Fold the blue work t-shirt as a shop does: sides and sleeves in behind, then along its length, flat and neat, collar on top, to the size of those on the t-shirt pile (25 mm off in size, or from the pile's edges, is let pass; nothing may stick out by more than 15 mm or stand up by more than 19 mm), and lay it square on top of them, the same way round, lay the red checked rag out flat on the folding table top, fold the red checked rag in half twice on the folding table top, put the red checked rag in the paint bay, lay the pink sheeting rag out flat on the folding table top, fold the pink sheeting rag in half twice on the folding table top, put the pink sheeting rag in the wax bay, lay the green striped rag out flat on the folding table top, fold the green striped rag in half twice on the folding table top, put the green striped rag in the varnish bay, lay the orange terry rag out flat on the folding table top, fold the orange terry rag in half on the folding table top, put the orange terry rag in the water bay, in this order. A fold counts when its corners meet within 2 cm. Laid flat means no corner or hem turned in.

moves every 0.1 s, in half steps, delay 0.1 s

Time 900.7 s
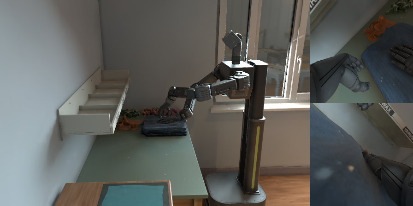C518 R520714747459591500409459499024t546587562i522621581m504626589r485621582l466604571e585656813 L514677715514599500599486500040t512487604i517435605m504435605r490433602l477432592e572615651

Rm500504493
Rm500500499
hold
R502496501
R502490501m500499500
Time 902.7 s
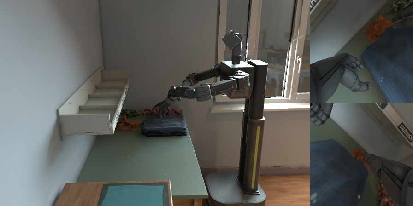C518 R516682764490600500400490499024t546587562i522621581m504626589r485621582l466604571e580633832 L514677715514599500599486500040t512487604i517435605m504435605r490433602l477432592e572615651

R488474550499500469500m500503496
R490478546500500471500
R492484536499500478500m500500499e493470506
R494488526500500485500m500499500e492472503
R498494514500500491500m500503496e493478501
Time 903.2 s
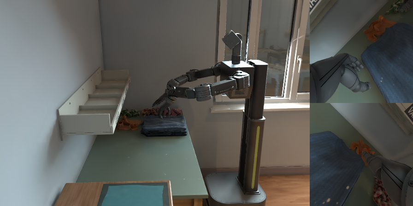C518 R514677774511599500401511499023t546587562i522621581m504625590r485621582l466604571e580627834 L514677715514599500599486500040t512487604i517435605m504435605r490433602l477432592e572615651

Re497490501
R501498503
hold
hold
Rt503499501i500498502l500500499
Rt516484510i498492509m500498501r501499502
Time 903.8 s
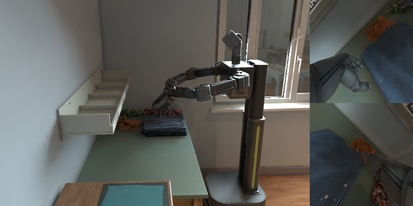C518 R514677775514599500401514499024t547587562i522621581m504626589r485621582l466604571e579625835 L514677715514599500599486500040t512487604i517435605m504435605r490433602l477432592e572615651

Rt518460525i497481517m500485510r502491508l501498503
Rt500436537i496474519m500472514r503485513l504494507
Rt464423534i497480513m500469512r503474516l507490510
Rt454438519i498485508m499480506r502482510l508488511
Rt463462505m499489502r502486507l506491507
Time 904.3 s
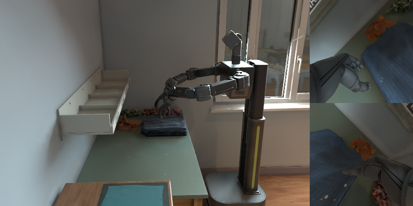C518 R514677775514599500401514499079t527501606i518592603m503593605r489596600l474592583e579625835 L514677715514599500599486500040t512487604i517435605m504435605r490433602l477432592e572615651

Rt483482497r501492503l503494504
Rt493492498m500498500
Rt494497499 B502502496
B509507484
B519514468
